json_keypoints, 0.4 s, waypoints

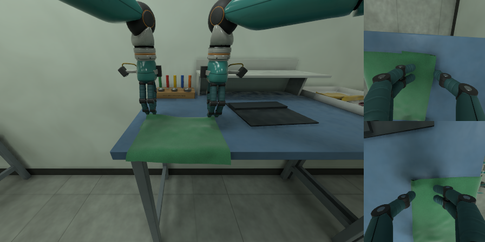R 573 -99 903, 3 0 -100, -100 -1 -3, 35, tips 0 -26 145, 12 25 146, -12 26 146. L 594 103 903, 2 0 -100, 100 0 2, 36, tips 0 27 145, 12 -26 146, -12 -26 146. Base. Head 0 29. Camera 199 0 1062, 88 0 -48, 0 -100 0
{"right": {"points": [569.9, -98.8, 1023.2, 600.4, -98.5, 904.0, 545.5, -99.0, 902.6], "thumb": [0.0, -26.5, 145.2], "index": [11.5, 25.3, 146.4], "middle": [-11.5, 25.7, 146.3]}, "left": {"points": [591.0, 103.1, 1023.1, 621.6, 103.1, 903.8, 566.0, 103.0, 902.5], "thumb": [0.0, 27.0, 145.2], "index": [11.5, -25.6, 146.3], "middle": [-11.5, -25.9, 146.2]}, "base": [0.0, 0.0, 0.000], "head": [0.000, 0.498]}

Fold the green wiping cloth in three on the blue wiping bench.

{"right": {"points": [546.6, -97.8, 1045.2, 586.1, -97.7, 928.6, 531.0, -98.2, 923.1], "thumb": [0.0, -27.2, 145.3], "index": [11.5, 25.8, 146.6]}, "left": {"points": [561.9, 102.9, 1045.1, 602.4, 103.2, 928.7, 546.4, 103.1, 922.8], "thumb": [0.0, 27.3, 145.1], "index": [11.5, -26.2, 146.4], "middle": [-11.5, -26.6, 146.4]}, "base": [0.1, -0.1, 0.000]}
